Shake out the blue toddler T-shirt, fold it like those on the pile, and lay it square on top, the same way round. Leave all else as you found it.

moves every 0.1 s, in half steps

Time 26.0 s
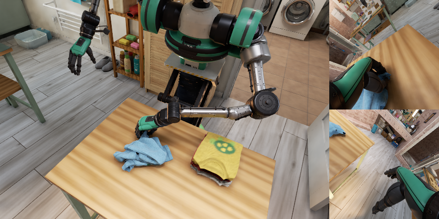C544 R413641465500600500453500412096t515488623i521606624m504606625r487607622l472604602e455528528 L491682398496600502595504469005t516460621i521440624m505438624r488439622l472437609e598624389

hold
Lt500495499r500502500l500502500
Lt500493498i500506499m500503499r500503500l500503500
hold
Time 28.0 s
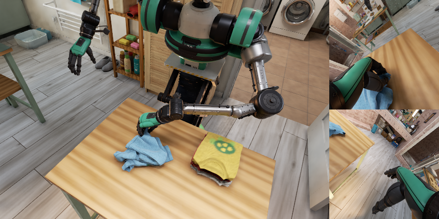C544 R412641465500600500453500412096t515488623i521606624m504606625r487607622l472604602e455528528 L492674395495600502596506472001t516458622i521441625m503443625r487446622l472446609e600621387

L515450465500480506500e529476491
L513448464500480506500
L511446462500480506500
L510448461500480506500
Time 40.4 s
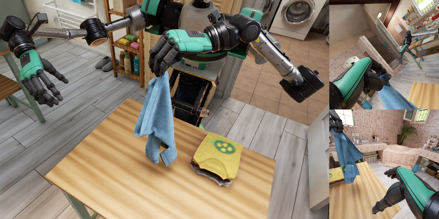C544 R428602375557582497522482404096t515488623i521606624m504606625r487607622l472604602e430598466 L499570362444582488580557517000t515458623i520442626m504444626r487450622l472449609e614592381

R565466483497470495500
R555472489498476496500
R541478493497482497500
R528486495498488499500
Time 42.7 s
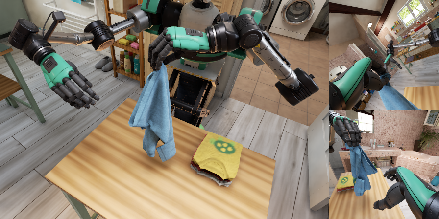C544 R452595365560580508541478412082t515499624i521595625m504596625r488595622l472597606e439596453 L499570368443582501582557498000t516458623i520442626m504444626r487450622l472449609e611595381

R531498482t500505500m500493500r500495500l500493503 L503498515500518500500
R529498482t500504500i500495500m500495500r500495500l500493502 L503498515500518500500
R527500481t500507500i500494500m500493500r500495500l500493501 L501500517500518500500
R527500481t500504500r500495500 L500502516500518500500
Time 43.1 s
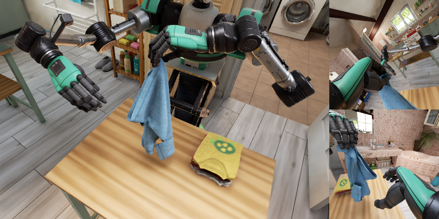C544 R458595361560580508540478411069t515504625i521588625m504589625r488589622l472588609e441596451 L499570371443582509581557488000t516458623i520442626m504444626r487450622l472449609e609597380

R527498484t500504500i500495500m500495500r500495500l500497500 L501500514500516500500e491500498
R516498490t500504500i500496500m500496500r500495500 L501498508500510500500
R507498498t500504500 L502498504
Rt500507500i500496500m500498500
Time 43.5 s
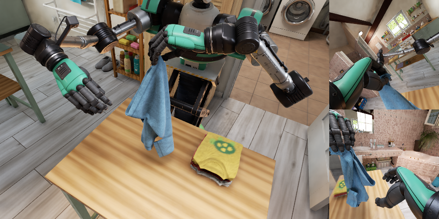C544 R462595359560580508541478411059t515509624i521583625m504583625r488583622l472585609e443596449 L499570373444582513580558482000t516458623i520442626m504444626r487450622l472449609e607597380

Rt501516498i500491499m500495499
Rt500502500i500499500m500499500
Rt500496500i500503500
hold
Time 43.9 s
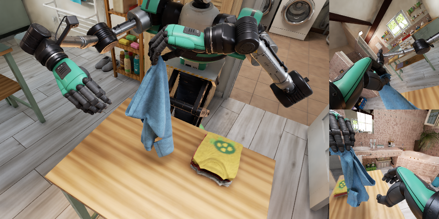C544 R462595359560580507540478411050t515516624i521579625m504581625r488583622l472585609e443596449 L499570374444582513580558482000t516458623i520442626m504444626r487450622l472449609e607597380

Rm500501500
Rm500501500
hold
hold
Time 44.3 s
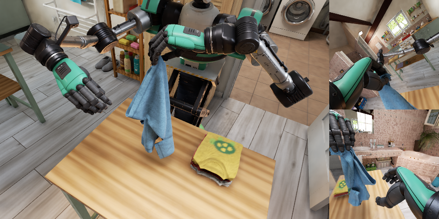C544 R462595359560580507540478411056t515511624i521582625m504582625r488583622l472585609e443596449 L499570373444582513580557482000t516458623i520442626m504444626r487450622l472449609e607597380

hold
hold
hold
hold
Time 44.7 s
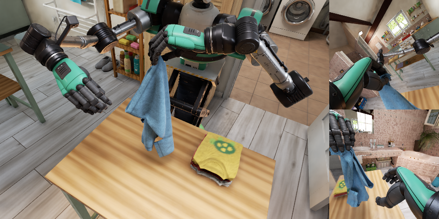C544 R462595359560580507540478411056t515511624i521582625m504582625r488583622l472585609e443596449 L499570373444582513580557482000t516458623i520442626m504444626r487450622l472449609e607597380

hold
hold
hold
hold
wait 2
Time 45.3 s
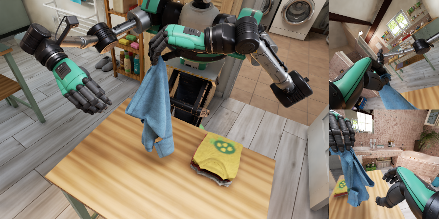C544 R462595359560580507540478411056t515511624i521582625m504582625r488583622l472585609e443596449 L499570373444582513580557482000t516458623i520442626m504444626r487450622l472449609e607597380

hold
hold
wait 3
R513504501504508493500
R526508501509514484500
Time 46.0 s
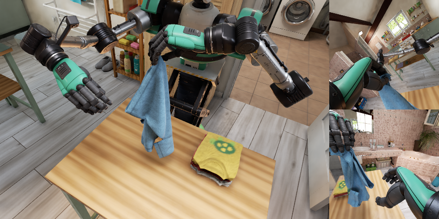C544 R463595359561579507538478410056t515511624i521582625m504582625r488583622l472585609e442597450 L499570373444582513580558482000t516458623i520442626m504444626r487450622l472449609e607597380

R533512505511518481500
R532512509511518481500
R530514508511518481500
R530514505511518481500
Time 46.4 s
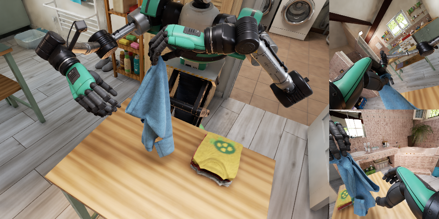C544 R470598360572569505524482405056t515511624i521582625m504582625r488583622l472585609e441606455 L499570373444582513580558482000t516458623i520442626m504444626r487450622l472449609e607597380

R533518502506512487500
R534524500
R534528500
R534528500
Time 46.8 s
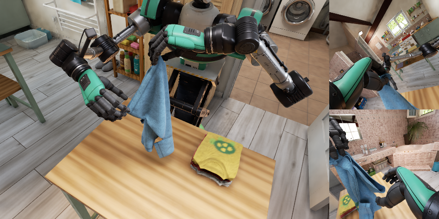C544 R477602360576565502518483403056t515511624i521582625m504582625r488583622l472585609e441613458 L499570373444582513580557482000t516458623i520442626m504444626r487450622l472449609e607597380

R531528501
R527524502
R519516503e499506507
hold
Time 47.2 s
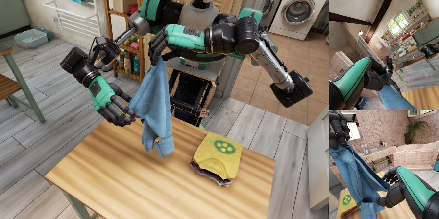C544 R482607360576565503518483403056t515511624i521582625m504582625r488583622l472585609e442616459 L499570373444582513580557482000t516458623i520442626m504444626r487450622l472449609e607597380

hold
L500500500
hold
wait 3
Rt500505500i500496500m500495500r500495500l500495500
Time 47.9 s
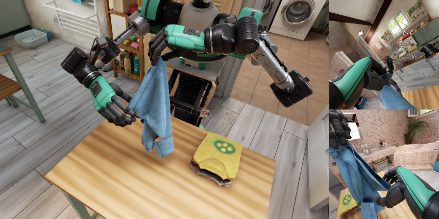C544 R482607361576565503518483403056t515511624i521582625m504582625r488583622l472585609e442616459 L499570373444582513580557482000t516458623i520442626m504444626r487450622l472449609e608596380

Rt500506500i500497500m500499500
Rt500502500i500499500m500499500r500499500l500498500
Rt500503500i500498500m500499500r500499500l500499500
Rt500512498i500493499m500495499
Rt500501500i500499500m500499500
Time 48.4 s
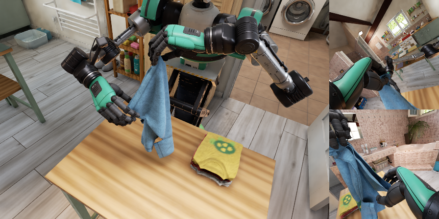C544 R482607361576565503518483403045t515518624i521577625m504579625r488579622l472580609e442616459 L499570373444582513580557482000t516458623i520442626m504444626r487450622l472449609e607596380

Rt500507499i500496500m500498500r500495500l500495500
Rt500498501i500500501r500498500l500498500
Ri500497500m500495500r500496500l500496500
Rt500502500m500499500
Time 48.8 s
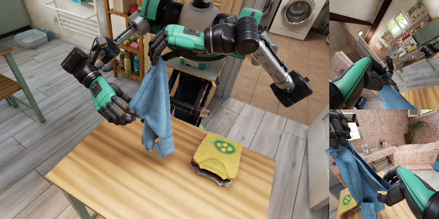C544 R482607361576565503518483403040t515521624i521575625m504576625r488576622l472577609e442616459 L499570373444582513580557482000t516458623i520442626m504444626r487450622l472449609e607596380

Rt501513498i500493499m500497500
Rt500501500i500499500m499500500
Rt500505499i500497500m500497500r500495500l500495500
Rt499497501i500500501m500499500r500498500l500498500
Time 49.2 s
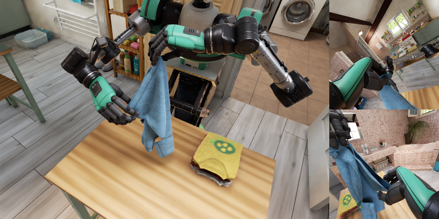C544 R482607361576565503518483403032t516526624i521571625m504574625r488573622l472575609e442616459 L499570373444582513580557482000t516458623i520442626m504444626r487450622l472449609e607596380

Ri500497500m500495500r500496500l501496500
hold
Rt500508499i500496499m500498500
Rt500499500i500499500m500499500
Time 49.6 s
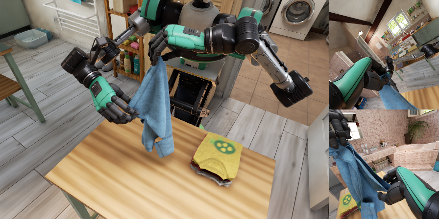C544 R482607361576565503518483403027t515527624i521568625m504570625r488569622l473571609e442616459 L499570373444582513580557482000t516458623i520442626m504444626r487450622l472449609e607596380

Rt500503500i500497500m500496500r500495500l500495500
Ri500497501
Rm500495500
Rt500503500i500499500m500499500r500496500l500496500
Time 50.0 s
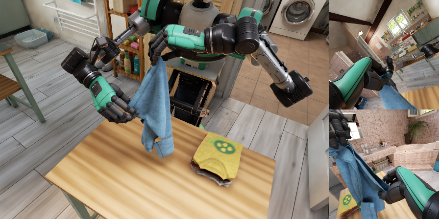C544 R482607361576565503518483403021t515529624i521565626m504566625r488565622l473566609e442616459 L499570373444582513580557482000t516458623i520442626m504444626r487450622l472449609e607596380

Rt501511497i500495498m500497499r500496500l500496500
Rt500501500i500498500m500499500r500498500l500499500
Rt501507498i500494499m500497500r500496500l500497500
Rt501513496i500491498m500496499
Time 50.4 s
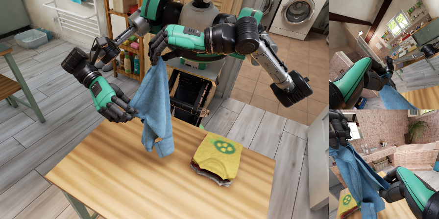C544 R482607361576565503518483403013t516534623i521562625m504564625r488561622l473563609e442616459 L499570373444582513580557482000t516458623i520442626m504444626r487450622l472449609e607596380

Rt502521492i500487496m500493498r500496500l500496500
Rr500497500l500497500
Ri499491497m500495499r500497500l500497500
Rt501512495i499490497l500497500
Rt502513495i499489496m501496499r500498500
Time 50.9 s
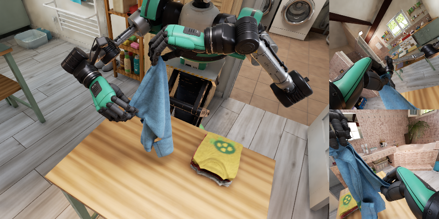C544 R482607361576565503518483403000t516544621i521557624m504557624r488556622l472558609e442616459 L499570373444582513580557482000t516458623i520442626m504444626r487450622l472449609e607596380

Rr500498500l500498500
Rt502514494i499488496m501496499r500498500l500498500
Ri499487496m500495499r500498500
Rt502514494
Rt502515493m500495498r500498500l500499500
Rt502517493i499486495m500495498l500498500
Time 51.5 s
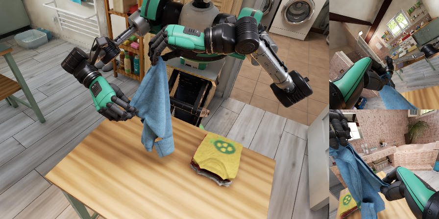C544 R482607361576565503518483403000t516543621i521556625m504556624r488553622l472555609e442616459 L499570373444582513580557482000t516458623i520442626m504444626r487450622l472449609e607596380

R495494506499504504500 L500500500
R481484516497510513500m500495498r500499500 L500502497498498499500
R469476526496514520500i500485494m500494498r500499500l500499500 L501502496500496497500
R466472534496516523500t502518492 L503500497500494497500
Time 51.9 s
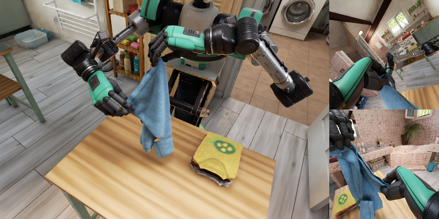C544 R479605363571571497513483402000t516544622i520556626m504556624r488552622l472553609e438614463 L499571373445582512581557483000t516458623i520442626m504444626r487450622l472449609e608596380

R466472536496518523500r500499500l500499500 L503502497500494497500
R467472535495518524500t502518492r500499500 L502502494498494499500
R468472531495516524500m501494497 L502502494
R469472529496516526500 L502502494498496499500
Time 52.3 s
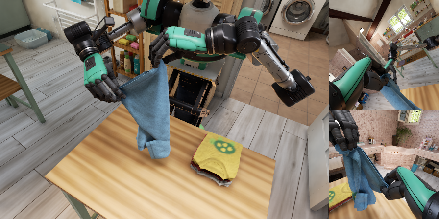C544 R471600369556581486504480402000t516544622i522556626m504555625r488550622l472553609e432611471 L500571371445583510582556486000t516458623i520442626m504444626r487450622l472449609e609596380

R469474526497518524500 L502504494500494497500
R468474528496518523500 L501504493
R471470530493518523500 L504504493500496497500
R482466532492518525500 L504504493500494497500
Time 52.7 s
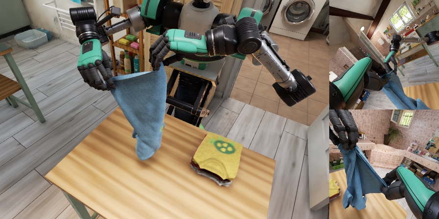C544 R464594375539589477495477403000t516544622i522556626m504555625r488550622l472553609e427606477 L500573370446584508583554488000t516458623i520442626m504444626r487449622l472449609e609596380

R490462533489520525500 L504504495500494497500
R492462533488520524500 L504504495498494499500
R491462532488520524500 L502504494500494497500
R491464532489520525500 L501504493500496497500
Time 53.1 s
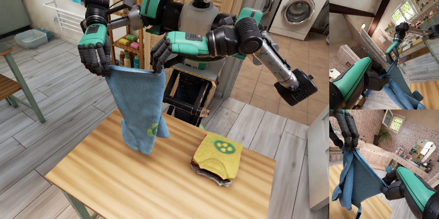C544 R461587381520591465486467407000t516544622i522557626m504555625r488550622l472553609e425602482 L501574369447585506585553492000t516458623i520442626m504444626r487448623l472449609e611595380

R489464531489520525500 L502504494500496497500
R491464532488520524500 L502504494500494497500
R492464530488520524500 L504504495498494496500
R494462529488522524500 L505504494498494496500r501507497
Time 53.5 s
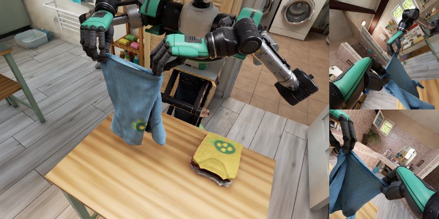C544 R458579387498589455479455413000t517544622i522557626m504555625r488550622l472553609e423598485 L501575368449586504586551494000t516458623i520442626m505444626r486446624l472449609e611595380

R495470524491518519500 L505502494
R497482513495510512500
Lm500510495r502506497
hold
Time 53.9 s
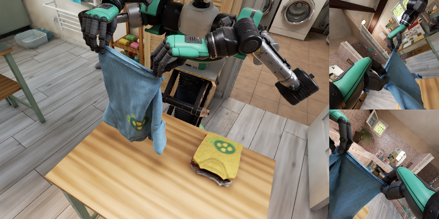C544 R458575390486586451477449417000t517545622i522557626m504555624r488550622l472553609e423596485 L501575367450587503586550495000t516458623i520442626m504444626r486447623l472449609e611594381

hold
Li500518493r501507497
hold
hold
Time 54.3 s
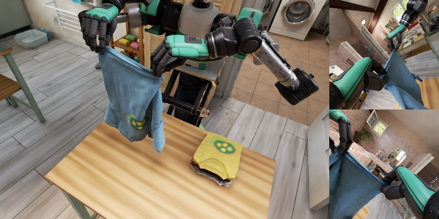C544 R458575390486586451477449417000t517545622i522557626m504555624r488550622l472553609e423596484 L501575367450587503586550495000t516458623i521442626m504444626r487447623l472449609e611594381

hold
Lt502476489
hold
hold
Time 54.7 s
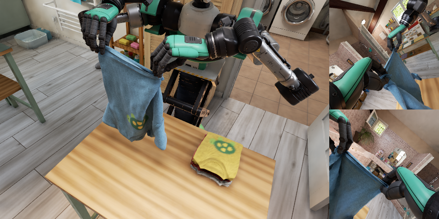C544 R458575390486586451477449417000t517545622i522557626m504555624r488550622l472553609e423596484 L501575367450587503586550495000t516458623i521442626m504444626r487447623l472449609e611594381

hold
hold
hold
hold
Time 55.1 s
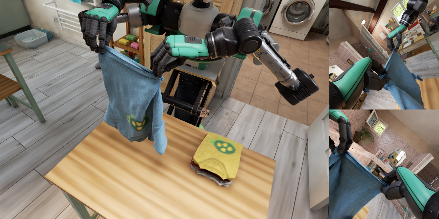C544 R458575390486586451477449417000t517545622i522557626m504555624r488550622l472553609e423596484 L501575367450587503586550495000t516458623i521442626m504444626r487447623l472449609e611594381

hold
hold
hold
hold
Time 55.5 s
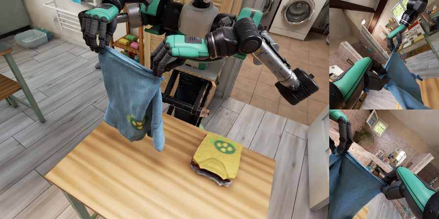C544 R458575390486586451477449417000t517545622i522557626m504555624r488550622l472553609e423596484 L501575367450587503586550495000t516458623i521442626m504444626r487447623l472449609e611594381

hold
hold
hold
hold
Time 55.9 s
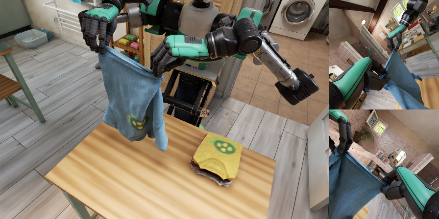C544 R458575390486586451477449417000t517545622i522557626m504555624r488550622l472553609e423596484 L501575367450587503586550495000t516458623i521442626m504444626r487447623l472449609e611594381

hold
hold
hold
hold
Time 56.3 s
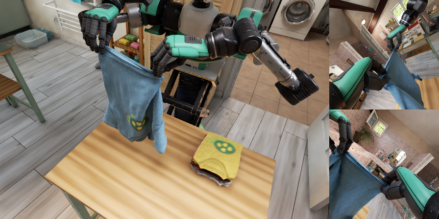C544 R458575390486586451477449417000t517545622i522557626m504555624r488550622l472553609e423596484 L501575367450587503586550495000t516458623i521442626m504444626r487447623l472449609e611594381

hold
hold
hold
hold
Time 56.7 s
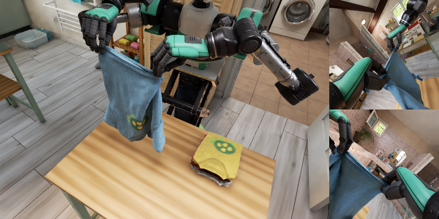C544 R458575390486586451477449417000t517545622i522557626m504555624r488550622l472553609e423596484 L501575367450587503586550495000t516458623i521442626m504444626r487447623l472449609e611594381

hold
hold
hold
hold
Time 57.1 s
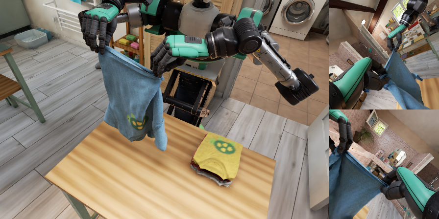C544 R458575390486586451477449417000t517545622i522557626m504555624r488550622l472553609e423596484 L501575367450587503586550495000t516458623i521442626m504444626r487447623l472449609e611594381

hold
hold
hold
hold
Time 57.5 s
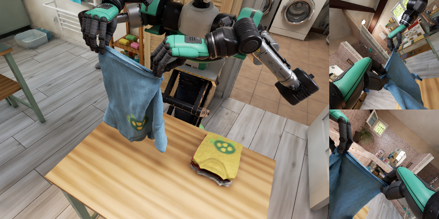C544 R458575390486586451477449417000t517545622i522557626m504555624r488550622l472553609e423596484 L501575367450587503586550495000t516458623i521442626m504444626r487447623l472449609e611594381

hold
hold
hold
hold
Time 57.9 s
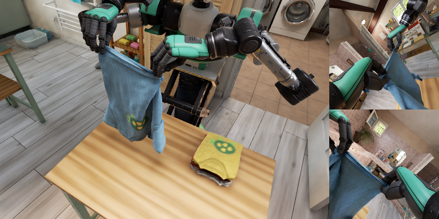C544 R458575390486586451477449417000t517545622i522557626m504555624r488550622l472553609e423596484 L501575367450587503586550495000t516458623i521442626m504444626r487447623l472449609e611594381

hold
hold
hold
hold
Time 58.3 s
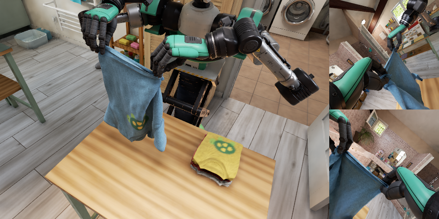C544 R458575390486586451477449417000t517545622i522557626m504555624r488550622l472553609e423596484 L501575367450587503586550495000t516458623i521442626m504444626r487447623l472449609e611594381

hold
hold
hold
R499490502500502500500 L492512503500494497500
R500480500498504499500 L478526510499490492500
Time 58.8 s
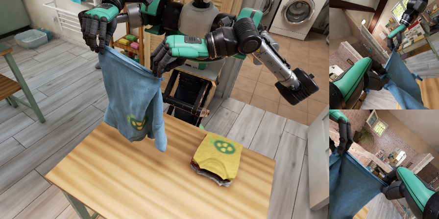C544 R458575390486586451476449417000t517545622i522557626m504555624r488550622l472553609e423595484 L500576368451587503587550496000t516458623i521442626m504444626r487447623l472449609e611594380

R498474499497506500500 L471532518499488489500
R497474497497508500500 L469532521501488490500
R498474499499506502500 L469534523501488490500
R501472498499506502500e503480481 L469536521499488492500
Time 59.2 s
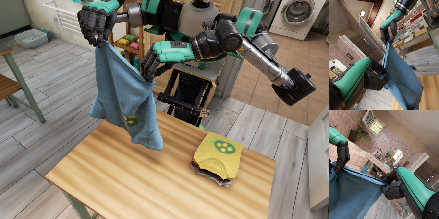C544 R457570389483585451472448419000t517545622i522557626m504555624r488550622l472553609e423593480 L494583371457590500590543503000t516458623i521442626m504444626r488450622l472449609e608594380

R501472498497506500500e502480486 L469536521499490492500
R498472499497508500500 L466536521501490490500
R497470500497506500500 L468536522499490489500
R500472500497506500500 L470536522501490490500e477492496
